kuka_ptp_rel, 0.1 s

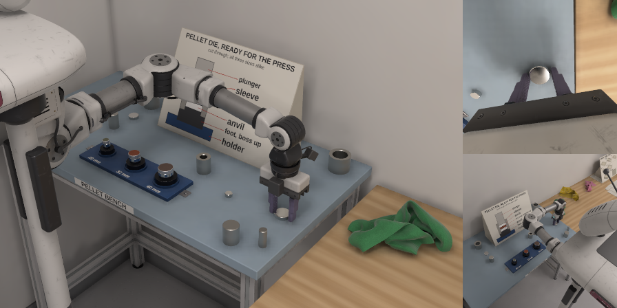R joints -4 94 97 95 88 83 89, 631 -369 14, 2 1 -100, 0 -100 -1, 44. Torso joints 632. Base. Camera -449 -1058 992, 66 52 -54, 62 -79 0

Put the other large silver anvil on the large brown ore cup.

GRIP(31.2)
